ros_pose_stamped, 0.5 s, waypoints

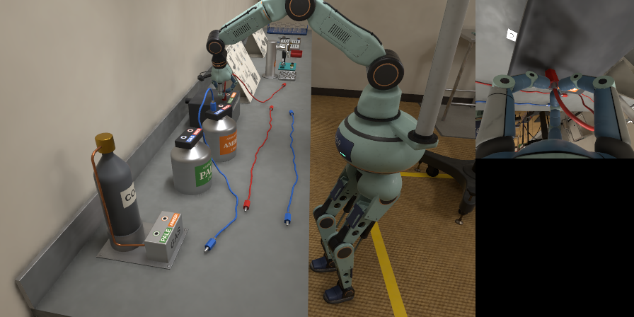R 532 -320 979, -14 -28 -95, -31 -90 31, 15, tips 0 -17 131, 12 8 130, -12 8 131. Base. Camera 687 1077 1516, -13 -84 -53, -99 15 1
pose: {position: {x: 0.5316, y: -0.3196, z: 0.9787}, orientation: {x: 0.973, y: -0.169, z: -0.047, w: 0.152}}
gripper: {position: 0.0148}
thumb: {thumb_x: 0.0000, thumb_y: -0.0170, thumb_z: 0.1314}
index: {index_x: 0.0118, index_y: 0.0081, index_z: 0.1302}
middle: {middle_x: -0.0124, middle_y: 0.0081, middle_z: 0.1305}
base: {forward: 0.0000, left: 0.0000, turn_left: 0.000}

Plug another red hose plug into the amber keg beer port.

pose: {position: {x: 0.5348, y: -0.2616, z: 1.0736}, orientation: {x: 0.978, y: -0.166, z: -0.029, w: 0.120}}
gripper: {position: 0.0231}
thumb: {thumb_x: 0.0000, thumb_y: -0.0199, thumb_z: 0.1325}
index: {index_x: 0.0170, index_y: 0.0102, index_z: 0.1325}
middle: {middle_x: -0.0170, middle_y: 0.0102, middle_z: 0.1328}
base: {forward: -0.0001, left: 0.0000, turn_left: 0.000}
